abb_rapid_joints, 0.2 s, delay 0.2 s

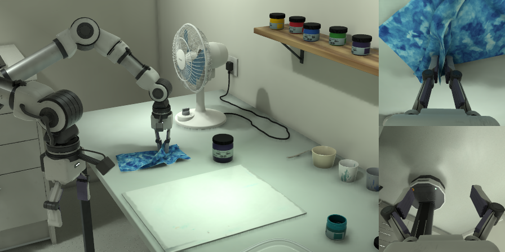R joints 133 0 56 0 -77 0, 679 -248 239, 0 -1 -100, 0 -100 1, 96. L joints 132 42 81 -37 -48 -82, 548 555 17, 0 1 -100, -97 -26 -1, 10. Torso joints 513. Camera 1233 -1062 806, -32 87 -37, 94 33 -2
T_ROB_R: MoveAbsJ [133.3,-0.1,56.3,-0.3,-77.0,0.1], vmax, fine, tool0;
T_ROB_R: g_MoveTo 96.0;
T_ROB_L: MoveAbsJ [131.6,42.1,81.3,-37.2,-47.9,-82.3], vmax, fine, tool0;
T_ROB_L: g_MoveTo 10.4;
Set_torso [512.8];

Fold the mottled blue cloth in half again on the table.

T_ROB_L: MoveAbsJ [134.2,42.4,81.3,-37.9,-50.6,-82.2], vmax, fine, tool0;
